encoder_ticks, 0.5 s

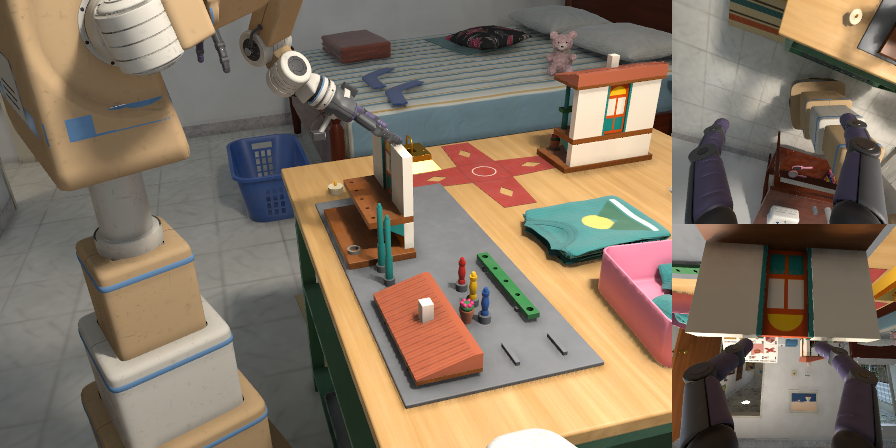R joints 105 -11 -136 99 -76 -33 137, 508 -172 1018, 75 -29 -60, 36 93 0, 73, tips 0 -45 146, 0 45 146. L joints 122 44 -111 114 -83 22 -113, 358 310 1109, 0 0 -100, 0 -100 0, 126, tips 0 75 146, 0 -74 147. Torso joints 597. Base. Camera -229 -1121 1457, 47 75 -47, 82 -56 -7
3245,1922,500,3173,1181,1671,3610,73,0,-45,146,0,45,146,3441,2552,790,3341,1100,2293,758,126,0,75,146,0,-74,147,597,0,0,2048

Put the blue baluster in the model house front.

3263,1928,514,3196,1168,1680,3619,72,0,-45,146,0,45,146,3441,2552,790,3341,1100,2293,758,126,0,75,146,0,-74,147,597,0,0,2048
